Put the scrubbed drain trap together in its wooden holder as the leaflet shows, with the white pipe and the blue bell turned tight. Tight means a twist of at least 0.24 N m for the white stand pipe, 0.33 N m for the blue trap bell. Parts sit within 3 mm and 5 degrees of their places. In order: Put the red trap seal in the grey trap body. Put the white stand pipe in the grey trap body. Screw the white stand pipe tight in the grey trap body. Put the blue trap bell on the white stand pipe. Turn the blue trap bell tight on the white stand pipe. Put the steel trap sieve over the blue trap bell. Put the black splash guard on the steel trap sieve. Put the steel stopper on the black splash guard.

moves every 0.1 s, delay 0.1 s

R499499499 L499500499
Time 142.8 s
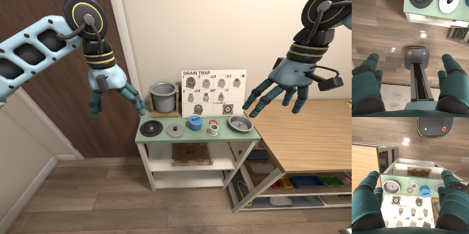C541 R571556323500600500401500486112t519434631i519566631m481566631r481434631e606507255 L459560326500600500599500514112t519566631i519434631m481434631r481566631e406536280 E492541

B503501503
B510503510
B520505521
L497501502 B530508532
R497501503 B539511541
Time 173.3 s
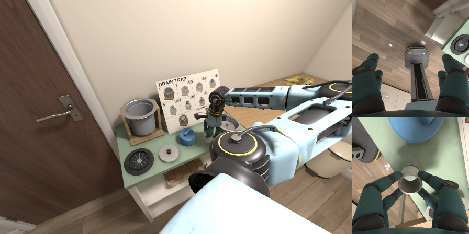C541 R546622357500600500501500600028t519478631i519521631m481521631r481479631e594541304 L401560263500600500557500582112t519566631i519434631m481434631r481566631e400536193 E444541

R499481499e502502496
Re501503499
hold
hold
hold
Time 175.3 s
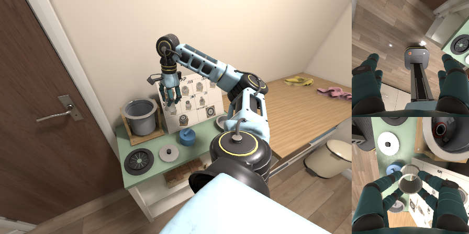C541 R493581371500600499446501584027t519478631i519521631m481520631r481480630e561554342 L402560263500600500557501582112t519566631i519434631m481434631r481566631e400536192 E444541

R433491513501482500500e431495515 Le500501501
R433499513502484500500e434490508
R436507513502485500500e441486503 Le500501501
R445518512502488501500e450490500
R457527510502491501500
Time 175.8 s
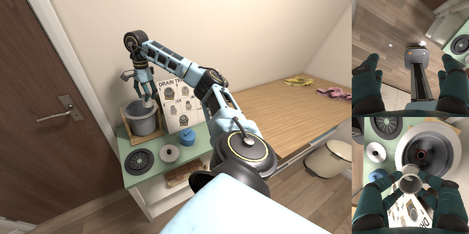C541 R465581377501600498428502569027t519478631i519521631m481520631r481480630e533554348 L402560263500600500557500582112t519566631i519434631m481434631r481566631e400536192 E444541

R471537507
R483546504
R492551502
R498553501t500510497i501484495m501485495r501514496
R500552500
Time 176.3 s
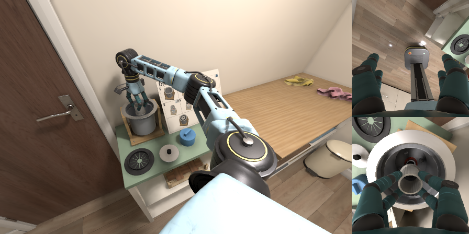C541 R455598379501600499424501565027t519478631i519521631m481520631r481480630e523556348 L402560263500600500557500582112t519566631i519434631m481434631r481566631e400536192 E444541

R501549499
R501540498
R501530498
R501522498
R501516498
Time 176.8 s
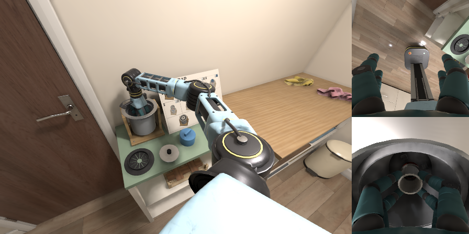C541 R455616380500600500424501565027t519478631i519521631m481520631r481480631e525563347 L402560263500600500557500582112t519566631i519434631m481434631r481566631e400536192 E444541

R501510498
hold
R500501499
Rt499508497i501486495m501485495r501514495
R499500497i501485495m501485495r501514495
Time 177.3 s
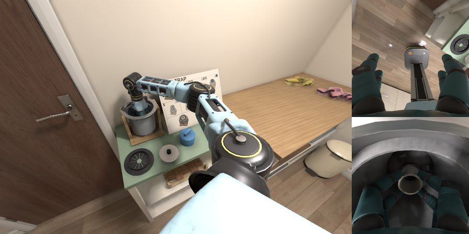C541 R455619380500600500424500565025t519479630i519521631m481520631r481480631e525564347 L402560262500600500557501582112t519566631i519434631m481434631r481566631e400536192 E444541

Ri501485495m501485495r501515495
R499500497500511500500i501485495m501485495r501515495
R499500497500532500500i501485495m501485495r501515495
R499501497500552500500i502485495m502485495r502515495
R499501497500564500500i502485495m502485495r502515495
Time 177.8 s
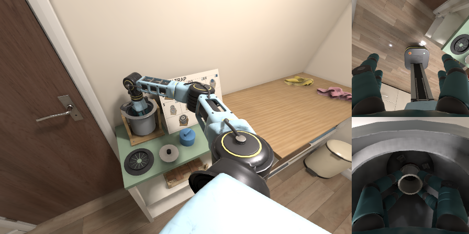C541 R455619380500600500438500579026t519479630i519521631m481520631r481480631e525564347 L402560263500600500557501582112t519566631i519434631m481434631r481566631e400536192 E444541

R499501497500567500500i502485495m502485495r502515495
R499501498500568500500i502485495m502485495r502515495
R499500498500568500500i502485495m502485495r502515495
R499500497500568500500i502485495m502485495r502515495
R499500497500568500500i502485495m502485495r502515495
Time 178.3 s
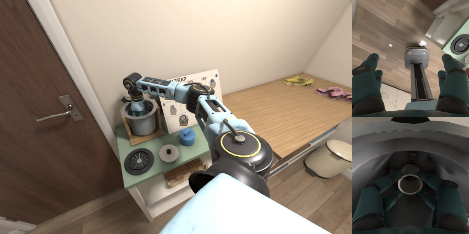C541 R455619380500600500531500595026t519479630i519521631m481520631r481480631e524565347 L402560263500600500557500582112t519566631i519434631m481434631r481566631e400536193 E444541

R499500497500569500500i502485495m502485495r502515495
R499500498500569500500i502485495m502485495r502514495
R499500498500568500500i502485495m502485495r502514495
R499500498500568500500i502485495m502485495r502514495
R499500498500568500500i502485495m502485495r502514495
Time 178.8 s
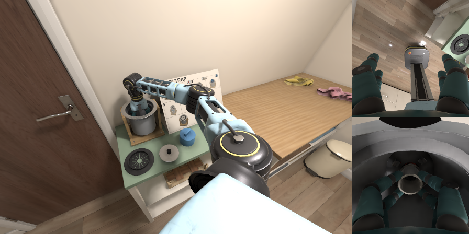C541 R455620380500600500597500526026t519479630i519521631m481520631r481480631e524566347 L402560263500600500557500582112t519566631i519434631m481434631r481566631e400536193 E444541

R499500498500568500500i502485495m502485495r502514495
R500500498500568500500i502485495m502485495r502514495
R500500498500568500500i502485495m502485495r502514495e499499500
R500500498500569500500i502485495m502485495r502515495
R500500498500569500500i502485495m502485495r502515495
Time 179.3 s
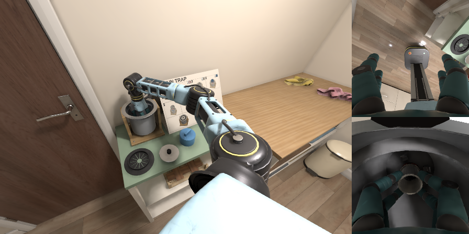C541 R455620380500600500574500433026t519479630i519521631m481520631r481480631e524567347 L402560263500600500557500582112t519566631i519434631m481434631r481566631e400536193 E444541

R500500498500568500500i502485495m502485495r502515495
R500500498500568500500i502485495m502485495r502515495
R500500498500568500500i503485495m503485495r503515495
R500500497500568500500i503485495m503485495r503515495
R500499497500567500500i503485495m503485495r503515495
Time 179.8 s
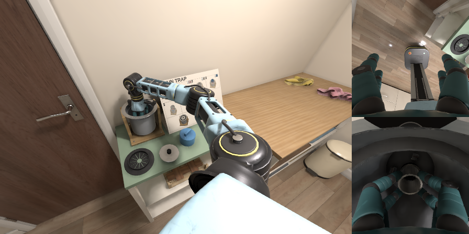C541 R455620380500600500483500401026t519479630i519521631m481520631r481480631e525567347 L402560263500600500557500582112t519566631i519434631m481434631r481566631e400536192 E444541

R500499497500567500500i503485495m503485495r503515495
R500499497500568500500i503486495m503485495r503515494
R501499497500568500500i503486495m503485495r503515494
R501499497500568500500i503486495m503485494r503516494
R501499497500556500500t499504499i501493498m501493498r501508498
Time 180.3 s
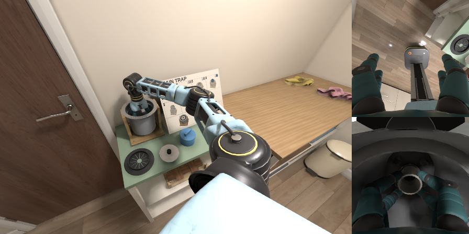C541 R455620380500600500408501461026t519479630i519520630m481520631r481479631e525568346 L402560262500600500557500582112t519566631i519434631m481434631r481566631e400536192 E444541

R501499497500535500500t500499500i500500501m500499500r500500501
Rt500498500i500502500m500502500r500498500
Rt500496500i500504500m500504500r500496500
Rt500493501i500508500m500509500r500491500
Rt499491501i500509500m500510500r500491500
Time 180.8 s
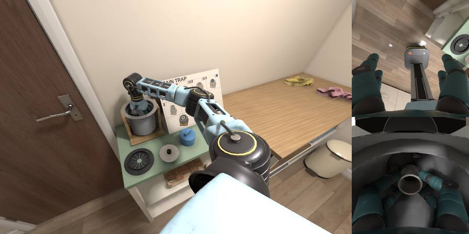C541 R455620380501600500400501501032t519475630i519523631m481523631r481476631e524569346 L402560262500600500557500582112t519566631i519434631m481434631r481566631e400536192 E444541

Rt499496500i500506500m500509499r500492499
Rt499499500m500503499r500497499
Rt500501500m500499500r500501500
Rm500498500
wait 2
R500499498500478500500
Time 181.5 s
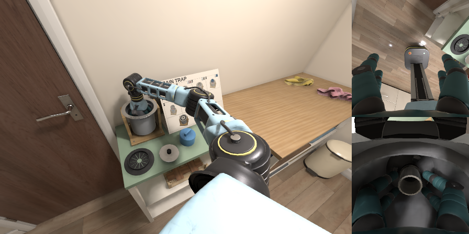C541 R455620380501600500400501500044t519470631i519530631m481530631r481470631e524569346 L402560263500600500557500582112t519566631i519434631m481434631r481566631e400536192 E444541

R500499499500455500500
R500499499500438500500
R501499499500433500500
R501499499500432500500
R500499499500431500500
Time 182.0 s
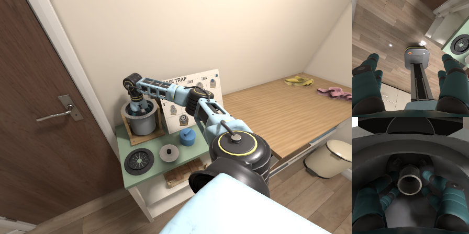C541 R455620380501600500412500452044t519470631i519530631m481530631r481470631e524569346 L402560263500600500557500582112t519566631i519434631m481434631r481566631e400536192 E444541

R500499499500431500500
R500499498500431500500
R500499498501432500500
R500499498501432500500
R501499499500432500500
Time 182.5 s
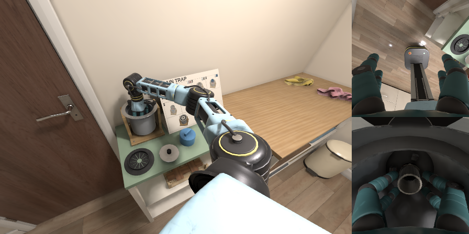C541 R455620380500600500504500400044t519470631i519530631m481530631r481470631e525568347 L402560263500600500557500582112t519566631i519434631m481434631r481566631e400536192 E444541

R501499499500431500500
R501499499500431500500
R500499499500431500500
R500499499500432500500
R500499498500432500500
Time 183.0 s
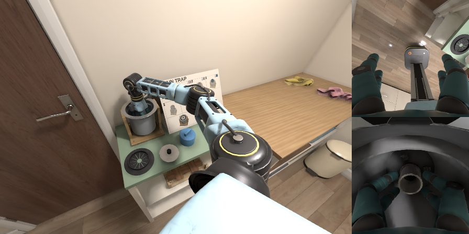C541 R455620380500600500581500442044t519470631i519530631m481530631r481470631e525567347 L402560263500600500557500582112t519566631i519434631m481434631r481566631e400536192 E444541

R501499498500432500500
R501499498500432500500
R501499499500432501500
R500499499500435501500
R500499499500454501500
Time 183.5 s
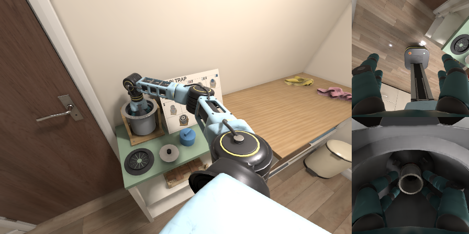C541 R455620380500600500589500546044t519470631i519530631m481530631r481470631e525566347 L402560263500600500557500582112t519566631i519434631m481434631r481566631e400536192 E444541

R500499498501475500500
hold
Rt500505500i500495500m500495500r500505500
R501499499
Rr500505500
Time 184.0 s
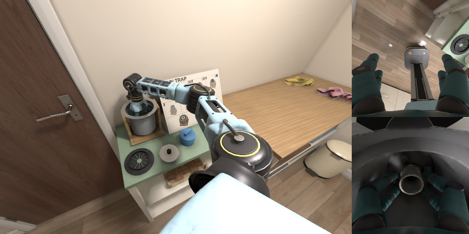C541 R455620379500600500562500578043t519471631i519530631m481529631r481471631e525566347 L402560263500600500557500582112t519566631i519434631m481434631r481566631e400536192 E444541

Rt500504500i500495500m500496500r500505500
Rt500504500i500496500m500496500r500505500
Rt500504500i500496500m500496500r500505500
Rt500504500i500501500m500501500r500505500
Rt500501500i500497500m500497500r500503499
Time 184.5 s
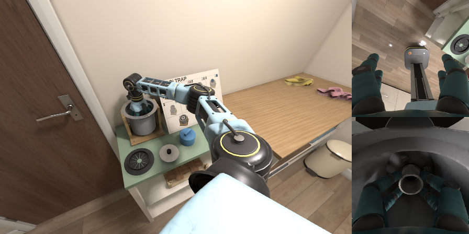C541 R455620380500600500563500578030t519478631i519525631m481525631r481479632e525566347 L402560263500600500557500582112t519566631i519434631m481434631r481566631e400536192 E444541

Rt500505499i500490498m500490498r500509497
Rt500508497i500483495m500483495r500515495
Rt500510496i500482494m500482494r500516494
hold
Rt500509497i500485495m500485495
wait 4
R500498498
hold
hold
R500498497500522500500
R500498497500545500500
R500499497500562500500
